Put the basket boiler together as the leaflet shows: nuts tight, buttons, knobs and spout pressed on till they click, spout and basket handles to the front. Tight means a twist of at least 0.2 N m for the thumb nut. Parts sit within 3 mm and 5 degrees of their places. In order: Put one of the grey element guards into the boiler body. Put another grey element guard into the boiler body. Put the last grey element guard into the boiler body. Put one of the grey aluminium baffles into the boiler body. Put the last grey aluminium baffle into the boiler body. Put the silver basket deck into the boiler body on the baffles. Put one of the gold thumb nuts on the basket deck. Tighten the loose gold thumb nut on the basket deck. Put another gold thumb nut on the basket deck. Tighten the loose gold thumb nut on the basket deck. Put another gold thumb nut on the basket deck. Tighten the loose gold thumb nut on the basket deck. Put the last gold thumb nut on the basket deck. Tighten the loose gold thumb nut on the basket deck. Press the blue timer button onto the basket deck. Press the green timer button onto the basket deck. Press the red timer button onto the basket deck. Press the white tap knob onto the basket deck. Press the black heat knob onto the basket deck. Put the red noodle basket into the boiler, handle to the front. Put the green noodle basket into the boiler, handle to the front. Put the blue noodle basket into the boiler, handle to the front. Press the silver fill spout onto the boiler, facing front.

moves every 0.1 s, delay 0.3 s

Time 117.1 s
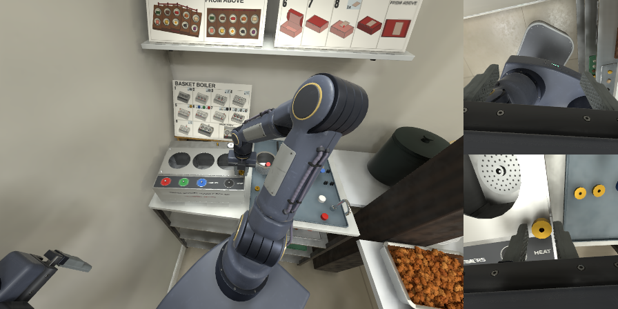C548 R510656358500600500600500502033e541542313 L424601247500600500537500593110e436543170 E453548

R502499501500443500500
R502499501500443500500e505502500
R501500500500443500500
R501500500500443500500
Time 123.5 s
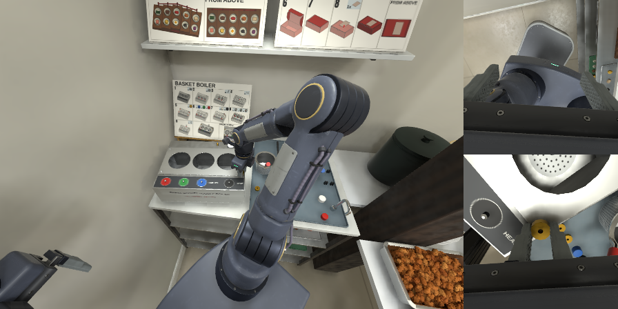C548 R511656359500600500559500580023e543542313 L424601247500600500537500593110e436543170 E453548

R498500499500557500500
R498499499500556500500e501501501
R498499499500557500500
R498500499500556500500
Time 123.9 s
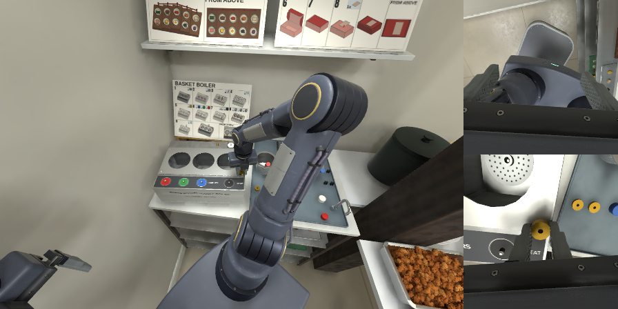C548 R511656359501600500600499510023e541542313 L424601247500600500537500593110e436543170 E453548

R498500500500558501500
R498500500501558501500
R498500500501557500514
R499500500501557500510
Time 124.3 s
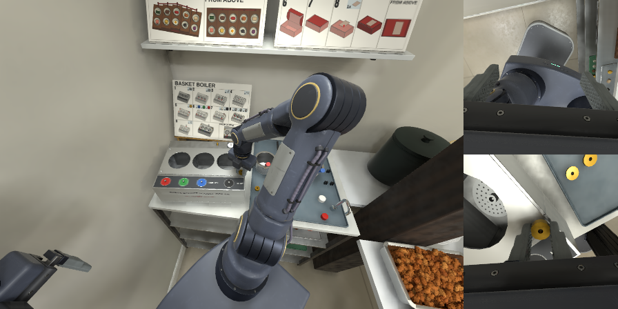C548 R510656359501600500575499433023e541542314 L424601247500600500537500593110e436543170 E453548

R499500500501549501500
R499500500500512501500
R499500499500469500500
R500500498500447500500
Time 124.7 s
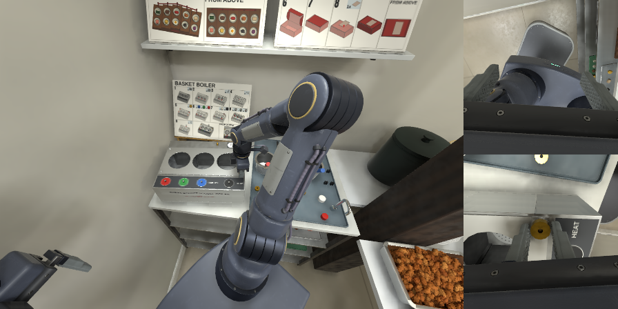C548 R510656359501600500502500400035e540542314 L424601247500600500537500593110e436543170 E453548

R501500497500443500500e505501500
R502499498500442500500
R503499498500443500500
R502499499500443500500
